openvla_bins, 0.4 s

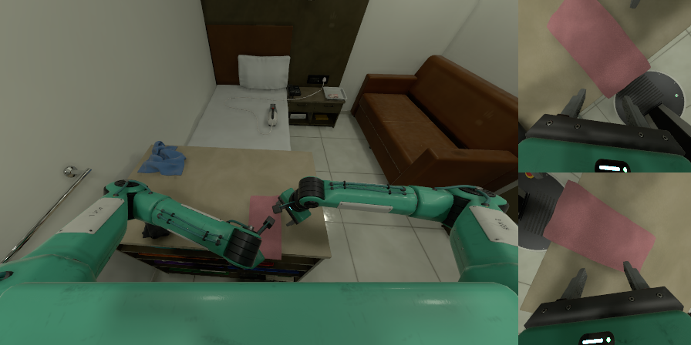R 93 163 670, -27 51 81, -54 -78 31, 70. L -31 253 596, 3 38 93, 57 76 -32, 70. Base. Head 0 50. Camera 1505, 0 -64 -77

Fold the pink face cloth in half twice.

126 152 113 146 139 166 163 124 133 127 154 159 163 162 128 128 128 128 128
